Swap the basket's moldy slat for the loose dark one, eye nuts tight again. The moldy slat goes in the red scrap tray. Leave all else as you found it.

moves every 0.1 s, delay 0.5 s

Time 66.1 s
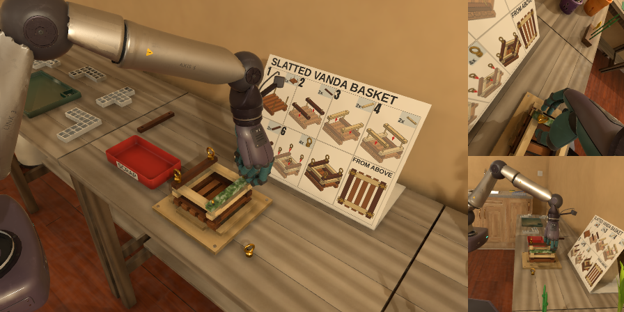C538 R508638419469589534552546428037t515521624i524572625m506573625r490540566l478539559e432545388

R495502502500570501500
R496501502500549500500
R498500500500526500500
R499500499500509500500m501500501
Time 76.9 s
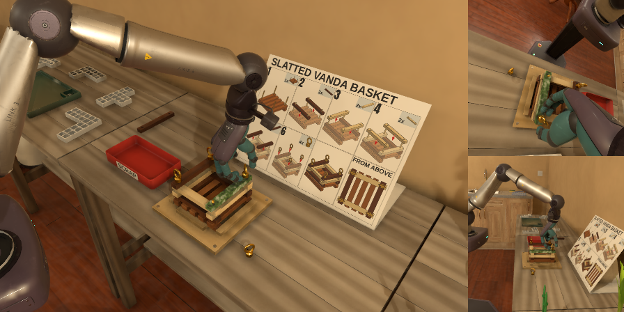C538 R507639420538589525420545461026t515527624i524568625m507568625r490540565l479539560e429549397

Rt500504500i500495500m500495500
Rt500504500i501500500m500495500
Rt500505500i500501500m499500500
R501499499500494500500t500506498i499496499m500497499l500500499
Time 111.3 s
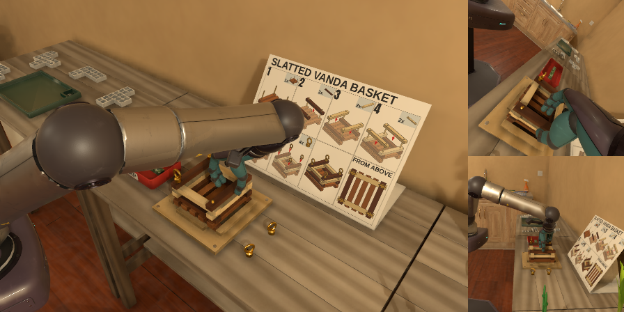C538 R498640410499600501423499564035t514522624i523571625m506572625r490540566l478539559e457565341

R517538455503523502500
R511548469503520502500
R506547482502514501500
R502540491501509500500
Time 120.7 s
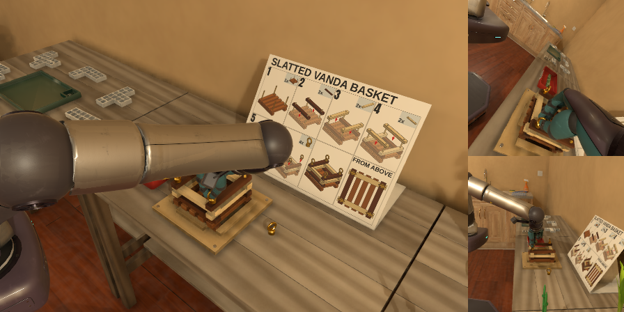C538 R489638399491599510431487571000t515541623i523552625m507551625r490543556l478541551e449560328

Rt500497500r500499504l500500503
Rr500501503l500500503
R499499500498500498500r500500502l500500502
R497499502489500487500r500500502
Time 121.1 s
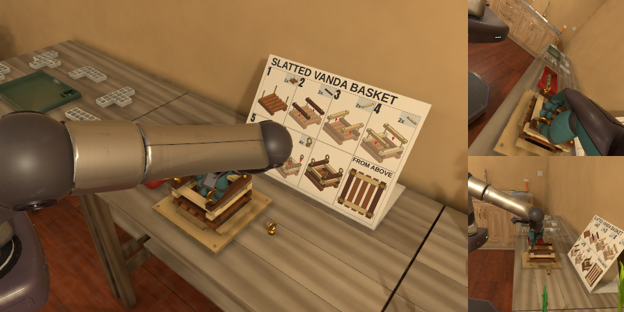C538 R489638399491599510431487571012t515533624i523560625m506560625r490543557l478541552e449560328

R495500504478501475500
R493500505471501466500r500499501l501500501
R494500504470502465500
R496499503478501474500r500499501
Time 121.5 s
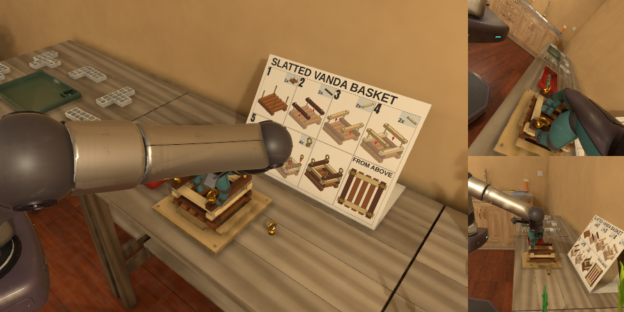C538 R489638399492599510431487571037t516520624i523573625m506572625r490542563l478540558e449560328

hold
hold
hold
hold
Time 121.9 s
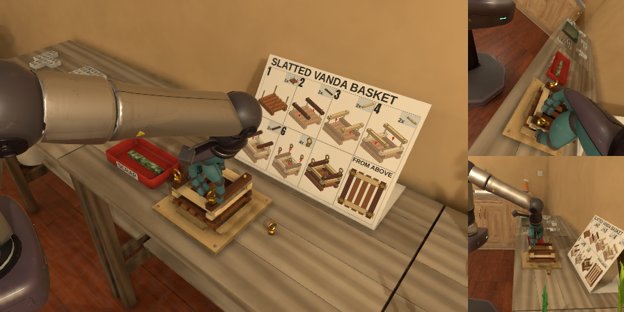C538 R489639400519597485433524571037t516521624i523573625m506573625r490541565l478540559e441549336

hold
Rt499504500i500496500m500495500
hold
Rt500504500i500496500m500495500
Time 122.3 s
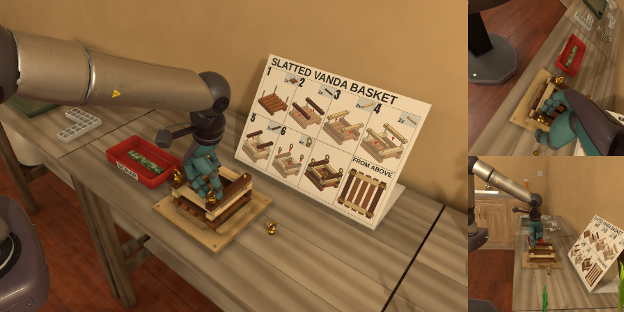C538 R489638400535589471440545566037t516521624i523573625m506573625r490540566l479540559e433541345

Rt500504500i500496500m500495500
Ri500496500m500495500
Rt500503500i500496500m500495500
Rt500504500i500496500m500495500
Ri500496500m500495500
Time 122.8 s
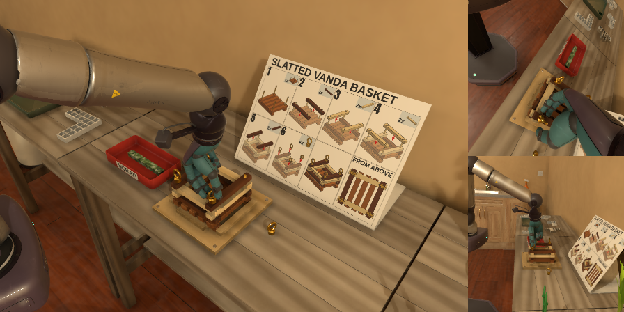C538 R489638400535589471440545566030t515524624i523569625m506568625r490540566l479540559e432541345

Rt500504500i500495500m500495500
Rt500504500i500495500m500495500
Rt500504500i500495500m500494500
Rt500504500i500495500m500494499
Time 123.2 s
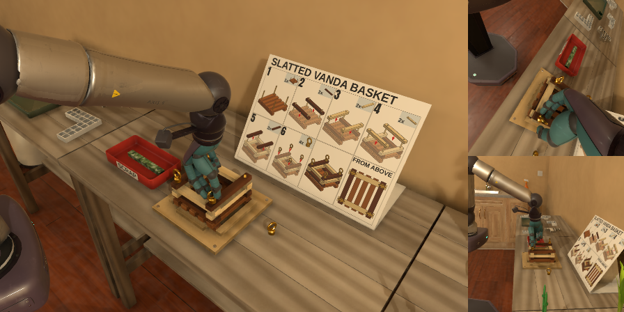C538 R489638400535589471440545566020t515528624i523564625m506562625r490540566l479540559e432541345

Rt500504500i500495500m500494499
Rt500499500i500494500
R500500499500506500500t500504499i500498499m500496498
R500501499500517500500t501512496i499497498m499493496r500500498l500500498
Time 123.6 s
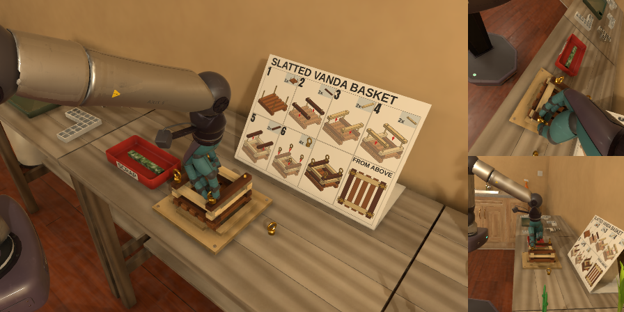C538 R489638400535589471440545566010t515533624i523559625m506557626r490540566l479540559e432541345

R502501499500534500500t501518494i498495497m499491495r500500497
R503501500499551500500t502518494i498493497m499490495l501500497
R504500500499563500500r500500497
R504500500499569499500r500500497l501501498
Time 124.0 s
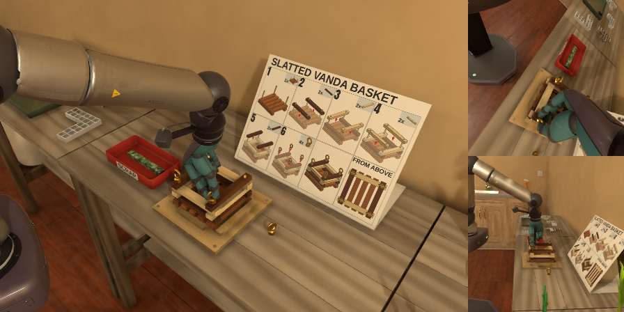C538 R489638400535589471440545566006t515533625i524554626m507554627r490540566l479540559e432541345

R504500499500571499500m499490495l500500498
R503500498500571499500r500500497l500500498
R503500497500571500500e487494520
R502500496499571500500r500501497l500501498
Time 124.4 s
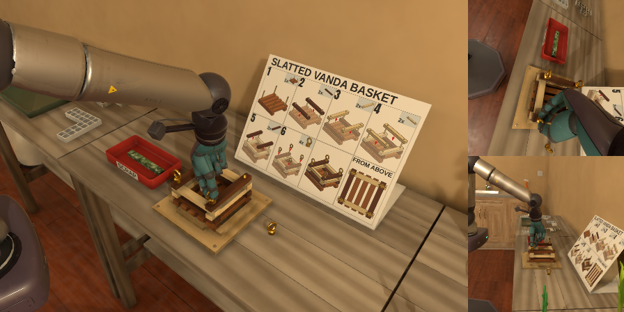C538 R489639400519589459472545585004t515535624i523554625m506554626r490540563l479540557e431539348

R501501495499571500500
R501500495499571500500
R500500495500571501500r500501499l500501498
R499500495500571501500
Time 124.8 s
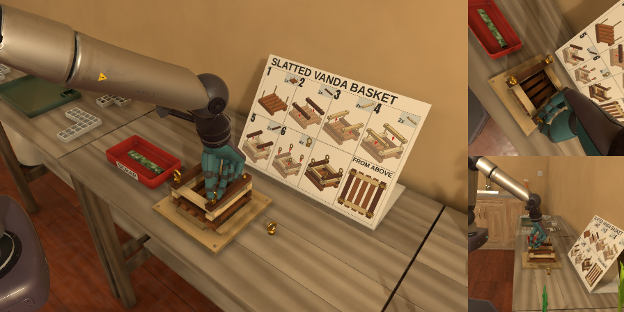C538 R490639400483589458544545578004t515535624i523554625m506554626r490540559l479540554e426536356

R497500495500571501500
R496500496499571501500r500501499
R495500497499572501500
R495500497500572501500e499501512
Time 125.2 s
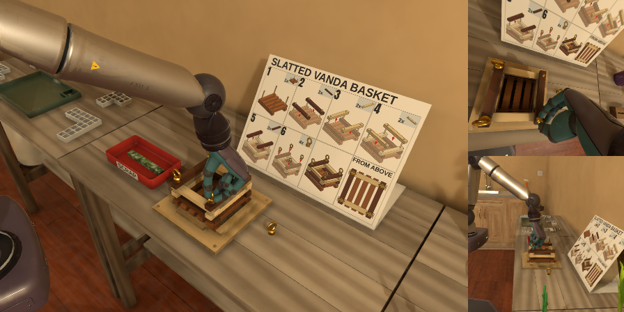C538 R490639399460589480585545529004t515535624i523555625m506554626r490541557l478541553e422534362

R494501498500571501500e500502510
R494501499500571501500e501502510
R494500500500571501500
R494500502501571501500
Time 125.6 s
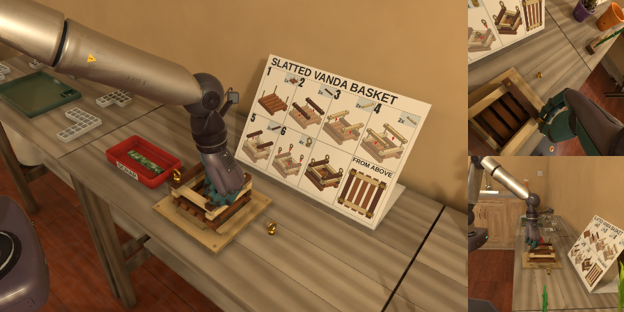C538 R490639398460589522573545449004t515535624i523555625m506554626r490542556l478542551e419534368

R495500503501571500500
R495501504501571500500
R496501504501563500500
R497501503502549500500
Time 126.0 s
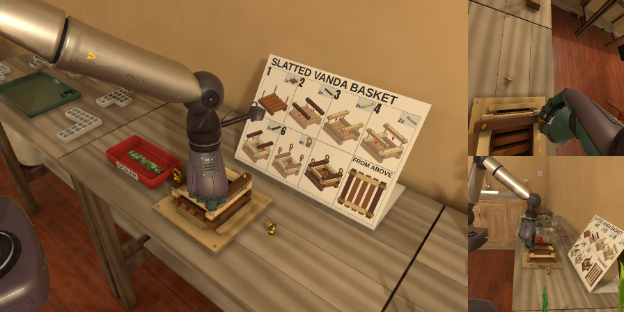C538 R489639398489589544511545411004t515535624i524555625m506554626r490542556l478542551e418534372

R499500503502535500500
R500500502501528500500
R500501502501525500500e495503519
R499501501501524499500e488507537
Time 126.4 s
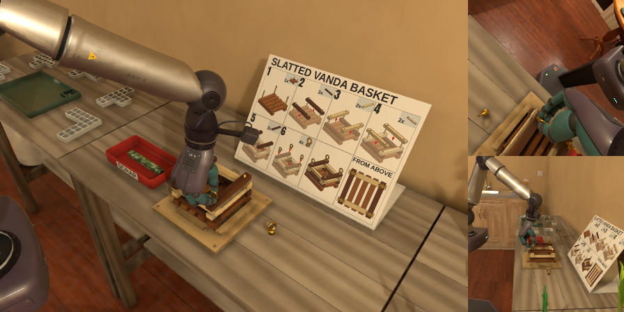C538 R488639398525589537442545432004t515536624i524555625m506554626r490542556l478542551e418535376

R500501501501519499500e486508539
hold
R501500500501505499500
hold
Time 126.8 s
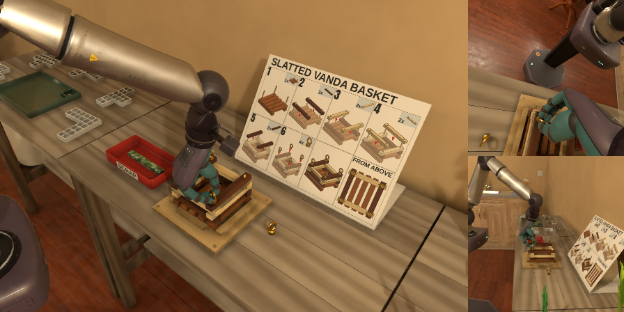C538 R488639399538589523418544463004t515536624i524555625m506554626r490542556l478542551e418535378

hold
R500499499500500500500
hold
hold
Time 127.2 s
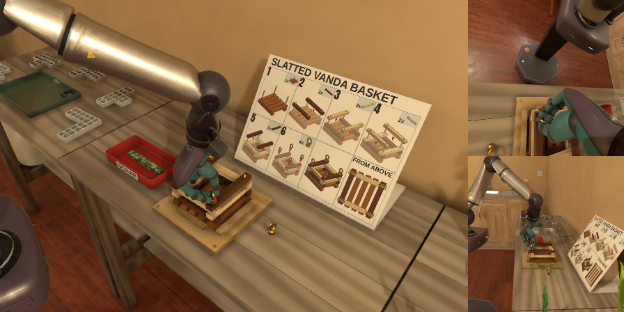C538 R488639399542590515413544480003t515535624i524554625m506553626r490542556l478542551e415537389

hold
hold
R500500499501499498500t500509497i499495498m500494497
R500500499501497498500t500501500i500499500m500499500
R501499498501489498500t500498500i500502500m500502500
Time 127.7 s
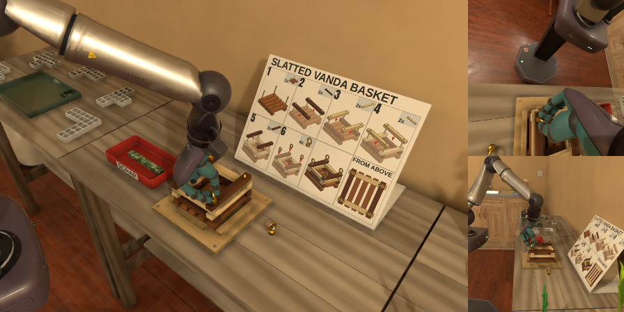C538 R488639399541590515412543480003t515536624i524554625m506553626r490542556l478542551e415538390

R502498497501478499500t500496500i500504500m500504500
R503497496501460499500t500491500i500511500m499513499r500499502l500499501
R503497495500444499500t500486500i500517499m500519498r500499504l500499504
R503497496500433500500t500491500i500517499m500515499l500499503
R504498496500428500500i500508500m501507500r500499506l501499505
R505499498500427500500i500501501m501500500
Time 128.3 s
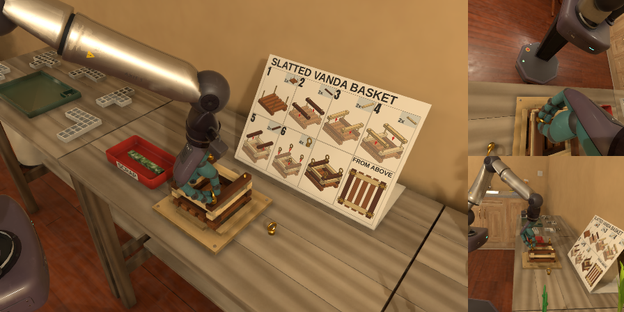C538 R488639399542589517414545476006t515534624i524555625m506554627r490542556l478542551e414537389

R506500499499427500500i500498501r500500504l500500503
R505500500499427500500m500499500r500500502l500500502
R505499502500427499500i500499500r500500502
R504499502500427499500
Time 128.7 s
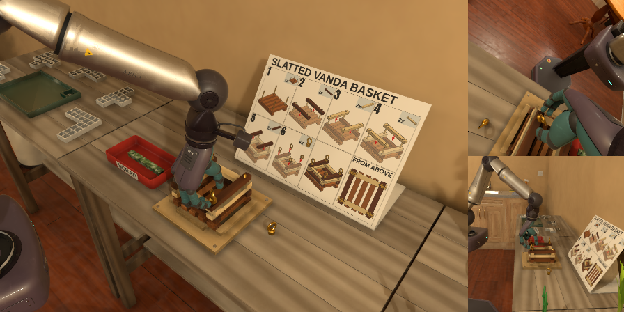C538 R489638399526589538441546434035t515522624i524572625m506572625r490541559l478541554e414536386

R503499503500427499500l500499501
R502500504499426500500
R501499505500426500500l501500501
R500499505500427499500
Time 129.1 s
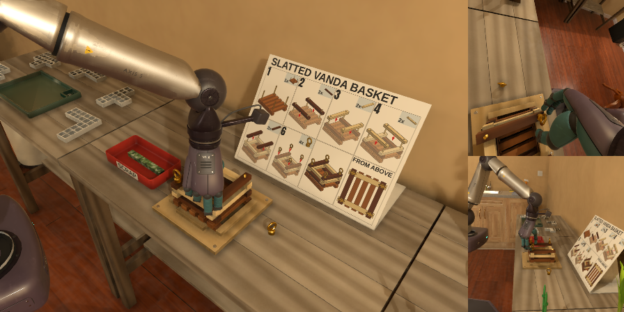C538 R490638399488589544512546412037t515521624i524573626m506573625r490540565l478540558e415535382

R499499505500427499500
R497500504500427499500
R496500504500427500500
R495499503500427500500
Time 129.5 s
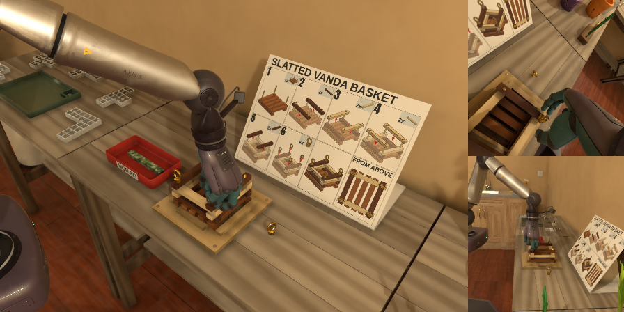C538 R490638399461589524570546445037t515521624i524573626m506573625r490540566l478539559e416534377

R495499502500427500500
R494499501501427500500
R494500500501426500500
R494500499501426500500
